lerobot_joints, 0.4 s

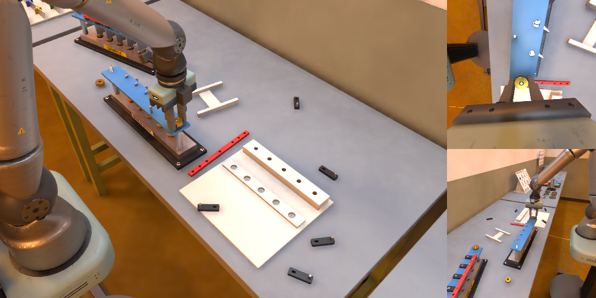R joints -2 10 7 126 -2 44 -91, 416 53 134, 0 0 -100, 98 19 0, 28. Torso joints 530. Camera 24 -569 782, 46 52 -72, 75 -66 -1
{"j1.pos": -1.7, "j2.pos": 9.8, "j3.pos": 6.9, "j4.pos": 125.9, "j5.pos": -1.6, "j6.pos": 44.4, "j7.pos": -91.4, "grip.pos": 26, "t1.pos": 529.7}

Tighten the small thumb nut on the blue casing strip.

{"j1.pos": -7.2, "j2.pos": 9.8, "j3.pos": 1.1, "j4.pos": 125.9, "j5.pos": -0.2, "j6.pos": 44.3, "j7.pos": -42.2, "grip.pos": 0, "t1.pos": 529.7}
